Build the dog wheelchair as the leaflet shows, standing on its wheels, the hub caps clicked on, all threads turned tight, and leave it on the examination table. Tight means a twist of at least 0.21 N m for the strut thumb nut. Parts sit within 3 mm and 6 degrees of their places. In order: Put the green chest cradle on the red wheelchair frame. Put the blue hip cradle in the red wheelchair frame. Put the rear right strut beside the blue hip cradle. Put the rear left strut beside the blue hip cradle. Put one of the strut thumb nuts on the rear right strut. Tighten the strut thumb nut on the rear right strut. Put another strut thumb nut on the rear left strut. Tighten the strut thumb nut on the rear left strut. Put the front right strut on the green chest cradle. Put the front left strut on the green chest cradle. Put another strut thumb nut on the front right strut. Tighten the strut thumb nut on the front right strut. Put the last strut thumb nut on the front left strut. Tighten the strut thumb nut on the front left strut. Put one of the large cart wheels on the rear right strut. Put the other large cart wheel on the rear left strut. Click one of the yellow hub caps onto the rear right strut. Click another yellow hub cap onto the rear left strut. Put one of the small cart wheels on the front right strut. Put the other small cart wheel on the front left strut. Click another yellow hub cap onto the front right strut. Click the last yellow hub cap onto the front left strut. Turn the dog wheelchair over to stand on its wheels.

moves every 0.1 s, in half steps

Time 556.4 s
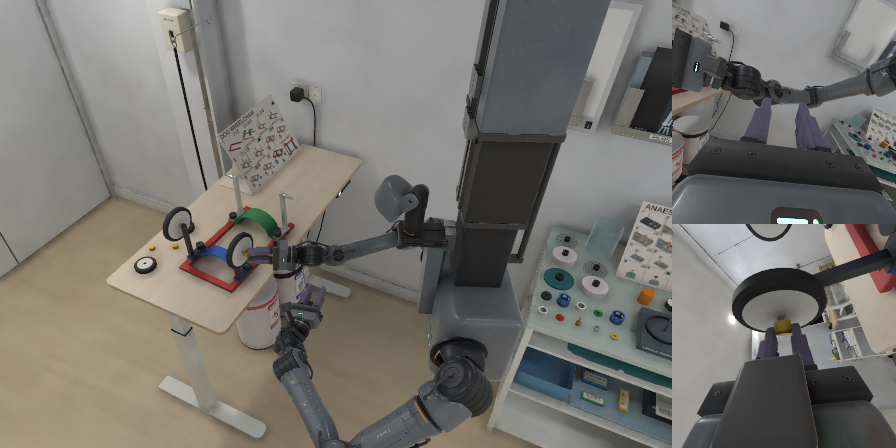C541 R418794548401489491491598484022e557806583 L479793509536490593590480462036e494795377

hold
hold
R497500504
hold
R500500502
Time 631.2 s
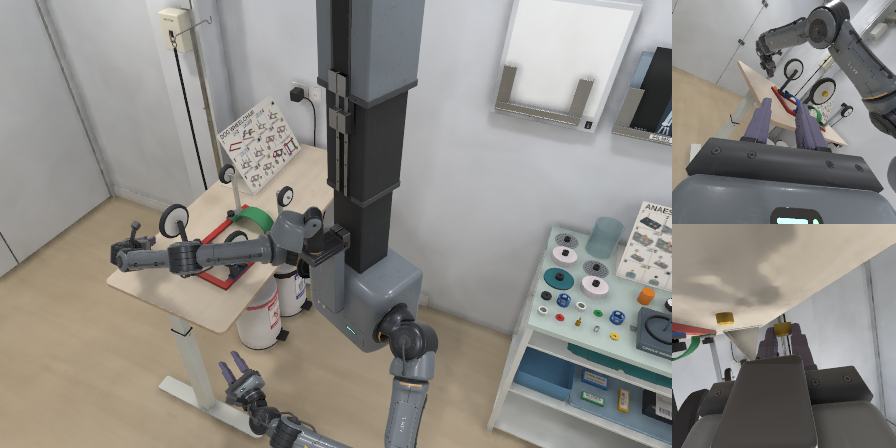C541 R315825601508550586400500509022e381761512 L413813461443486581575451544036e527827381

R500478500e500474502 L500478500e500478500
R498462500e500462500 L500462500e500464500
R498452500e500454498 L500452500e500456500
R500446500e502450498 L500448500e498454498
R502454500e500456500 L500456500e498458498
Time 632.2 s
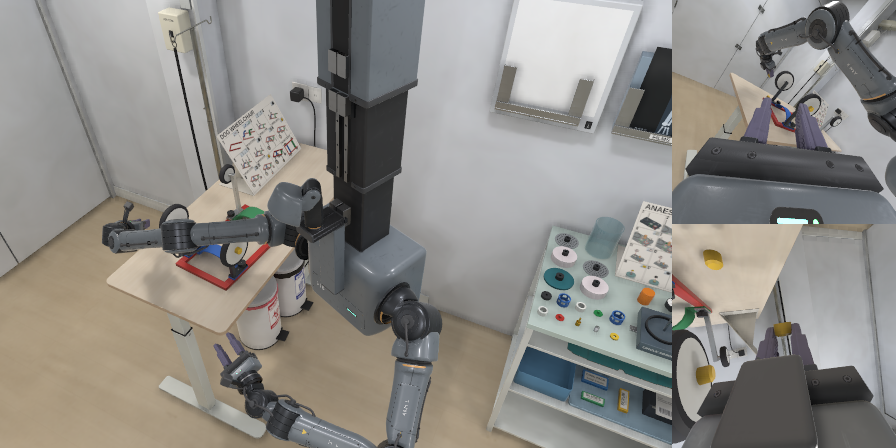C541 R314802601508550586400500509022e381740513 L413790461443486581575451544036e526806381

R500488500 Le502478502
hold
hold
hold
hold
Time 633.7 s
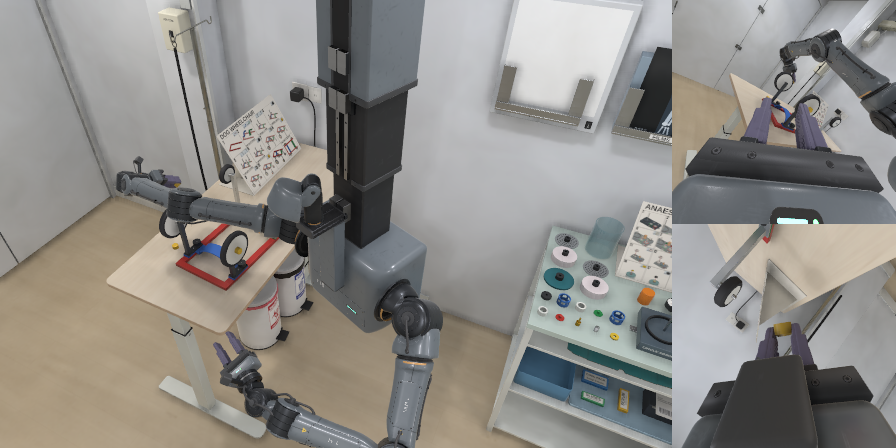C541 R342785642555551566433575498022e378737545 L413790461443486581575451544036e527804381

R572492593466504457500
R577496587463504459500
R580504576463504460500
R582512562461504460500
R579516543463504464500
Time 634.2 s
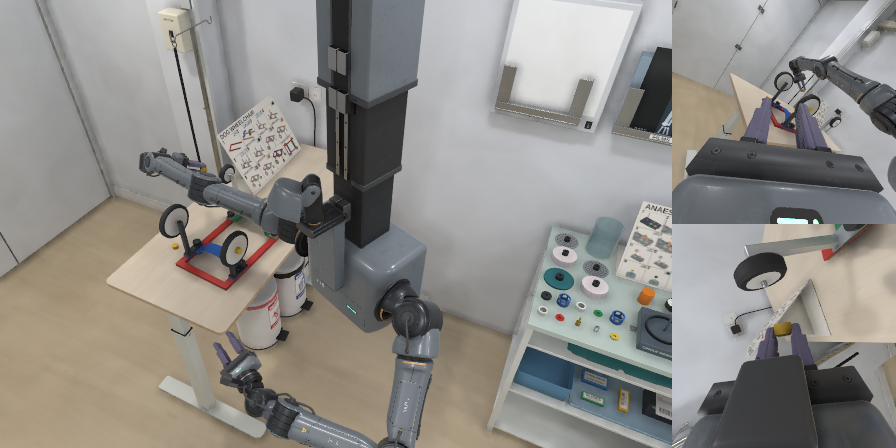C541 R364786663576546546466589469022e386745576 L413790461443486581575451544036e527804381

R573518526467504473500
R558514504478502485500
R544506486491502493500
R522500485
R507498493
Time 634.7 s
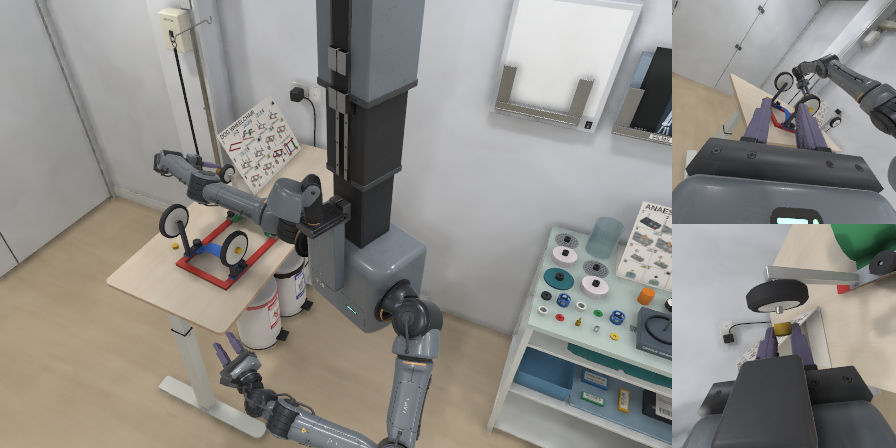C541 R376788663582543538474587457022e386743575 L413790460443486581575451544036e527804381

hold
hold
R504502499
R513502496
R513502494
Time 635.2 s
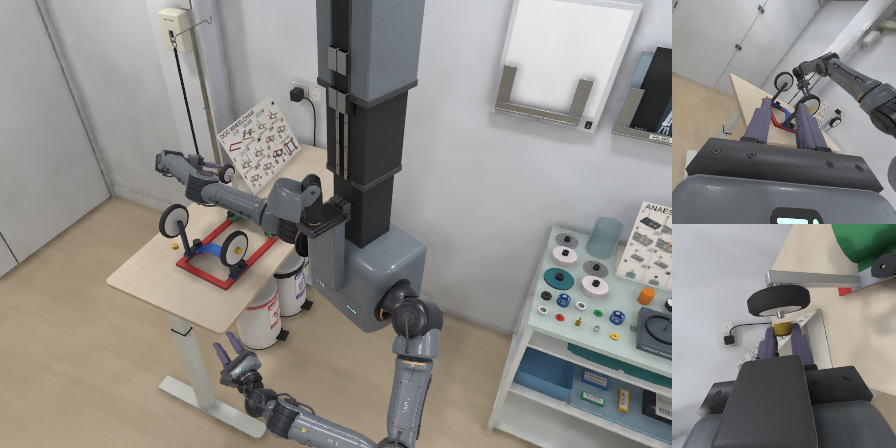C541 R378788662582543538474587458022e385742573 L413790461443486581575451544036e527804381

R509500493
R511500493
R513500494
R509500495
hold
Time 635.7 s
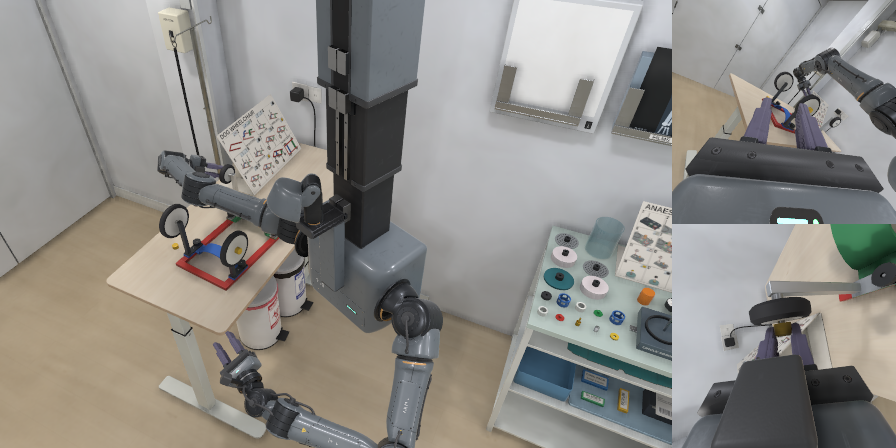C541 R380788661582543538474587458022e384740569 L413790461443486581575451544036e527804381

R502500500
hold
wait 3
R502500498500500500516
R505500497
hold
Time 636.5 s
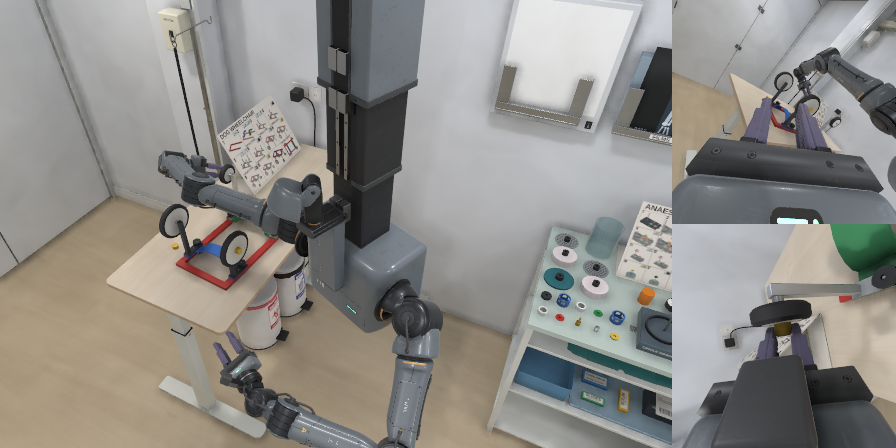C541 R381788660582543538474587457023e383740568 L413790461443486581575451544036e527804381

hold
hold
hold
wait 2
R473492504503500505500
R451484507509502509506
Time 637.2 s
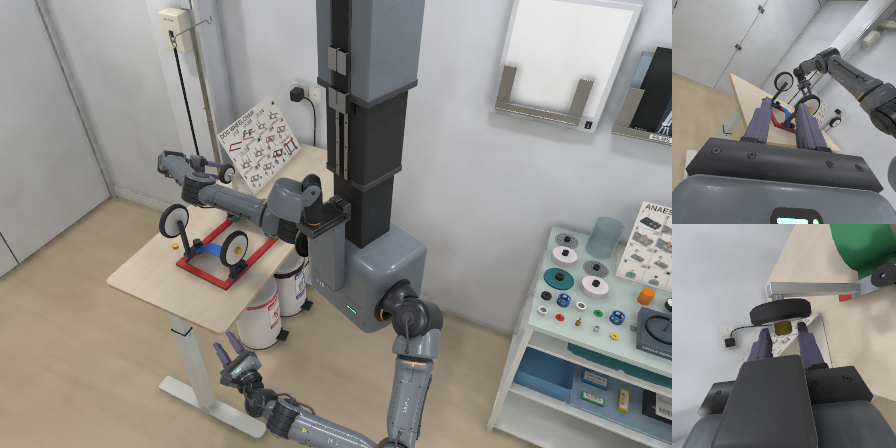C541 R379788661581544539473587458038e384740569 L413790460443486581575451544036e527804381

R456474500521508521500
R473470492534512533519
R484470484539512540500
R495470481539514542527
R501474480536518543500
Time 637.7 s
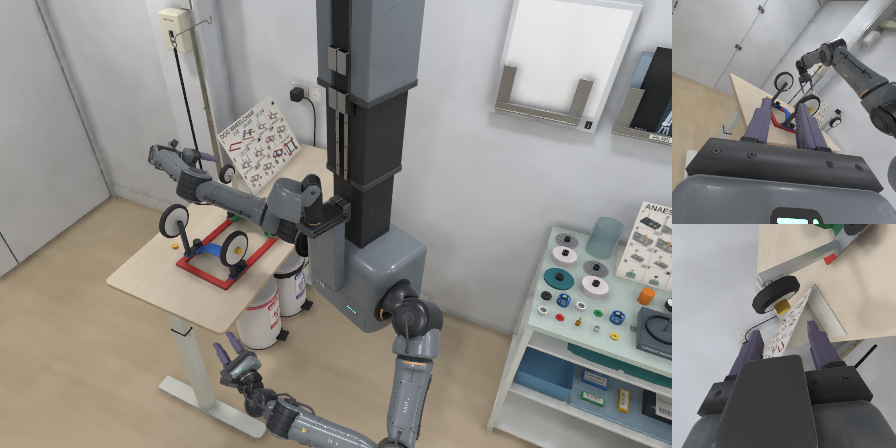C541 R371780658570555545444582489069e383730561 L413790460443486581575451544036e527804381

R506480483534518543512
R511484481534518543500
R515488478532520543507
R519494478530522543500e513452451
R523500483530522545500
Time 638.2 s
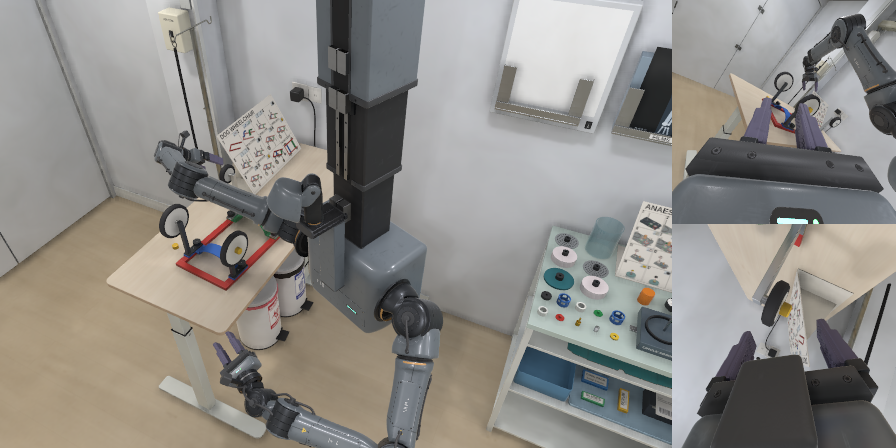C541 R375776653554565553417549525088e385715547 L413790461443486581575451544036e527804381

R525506483530522547500
R527512484526522544500
R528516488522522542500
R525520493519520537500
R521526507513512522500
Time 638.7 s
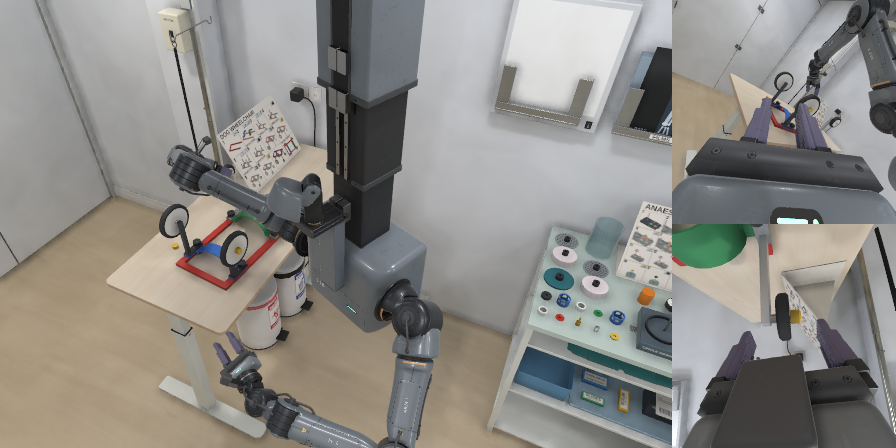C541 R382780649538570560414504550088e391703540 L413790461443486581575451544036e527804381

R518528519505504509500
R512518516
hold
hold
hold
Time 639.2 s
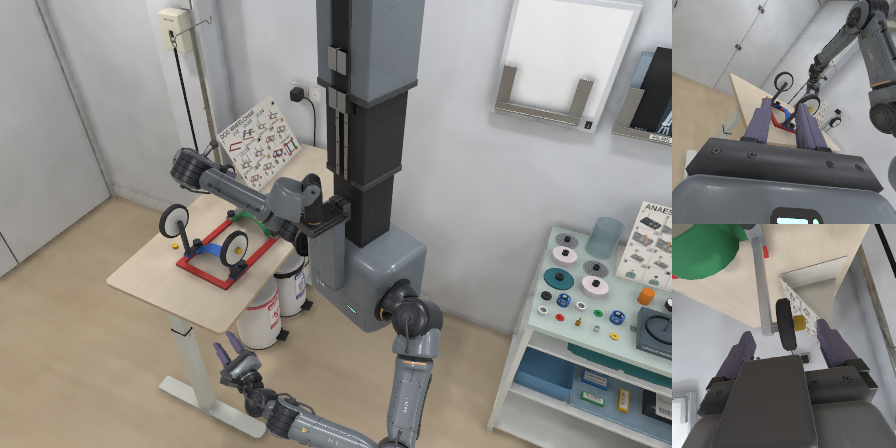C541 R384784652537570561414500552088e391703542 L413790461443486581575451544036e527804381

R507516511
R511528522500500498464
R513528522
R510520516
R505510509498500500500
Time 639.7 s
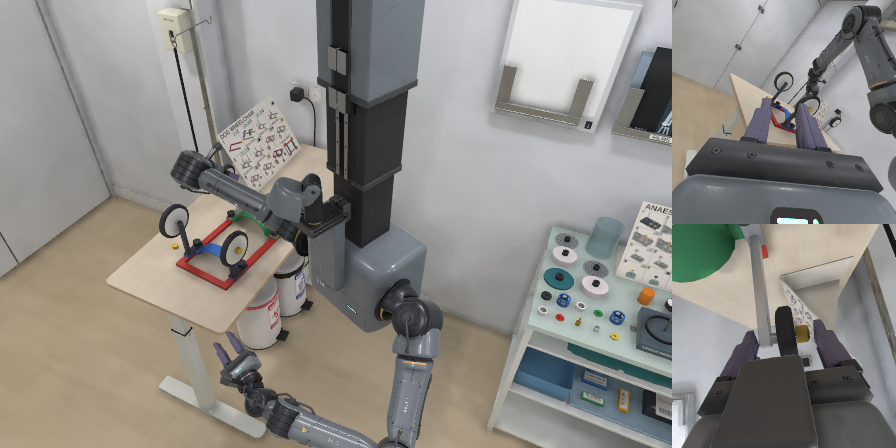C541 R387789656537570561414500552073e389707547 L413790461443486581575451544036e527804381

hold
R498500502500500500500
hold
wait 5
R498500502500500500517
hold
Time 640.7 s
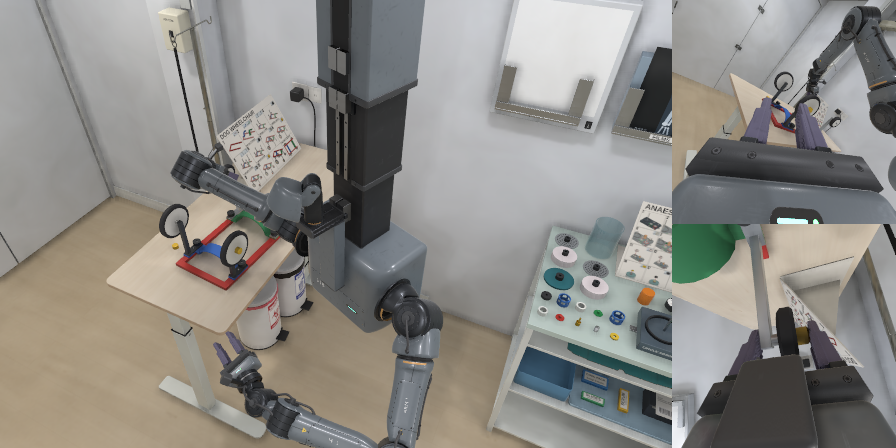C541 R387789656537570561414500552065e389706547 L413790461443486581575451544036e527804381

hold
hold
R500500500
hold
hold
R500500500
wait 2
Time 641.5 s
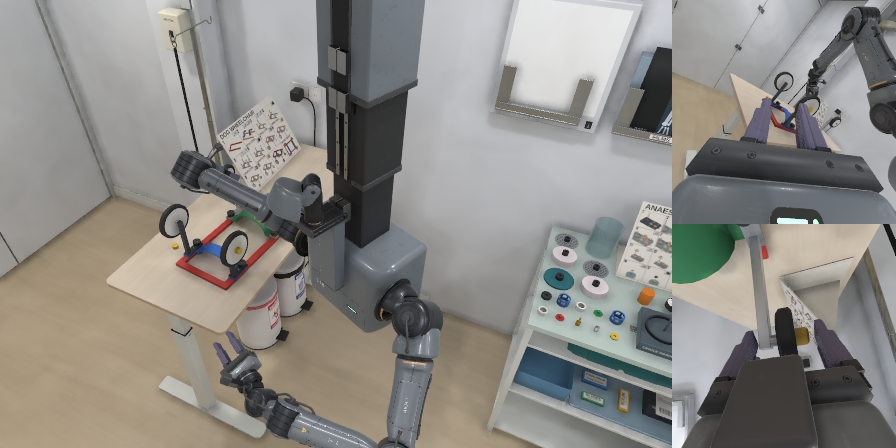C541 R387790656537570561414500552082e389707547 L413790461443486581575451544036e527804381

R487476478 L511512479495492493500
R476448458500502498500 L523526453490484488500
R483420449505508497500 L538534429486478484500
R497398451513516494500 L550536414484476482500
R504386454518522490500 L560532405483476479500
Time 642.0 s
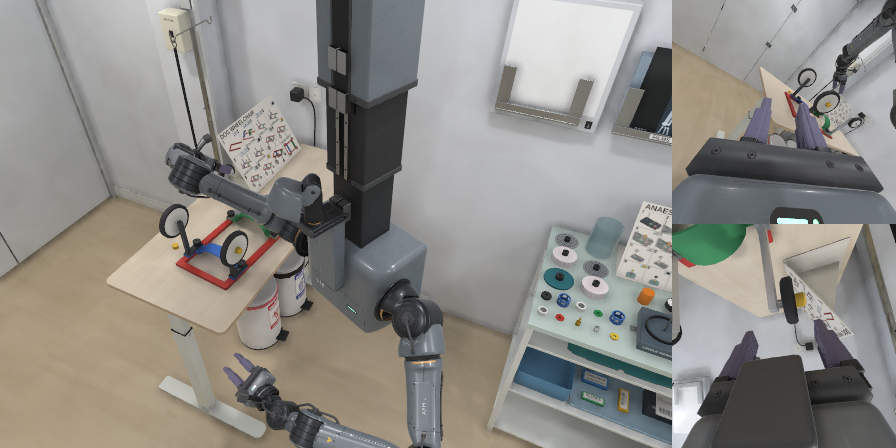C541 R384769645545564562419500559082e391702535 L422797443429503570559448562036e543799375

R509380453520524489500 L565528400483476479500
R509378449520524489500 L568522401484476484500
R511378447522526487500 L570518401484478484500
R514380445522526485500 L572512401484480486500
R514380441522526485500 L573506399484482488503
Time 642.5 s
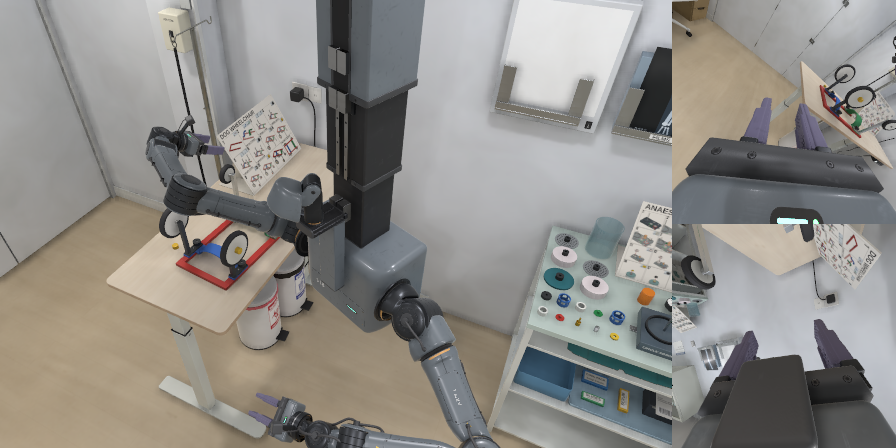C541 R386736630565546560434495575082e391706518 L441802415418525551535453581036e572780371

R515382437524528485500 L572502401486482488500
R515382433524528485500 L572498401486482488500
R516384432524528485500 L572494401485484490500
R518386430527528484500 L572490401487486492500
R520386426527528482500 L570486401485486494500
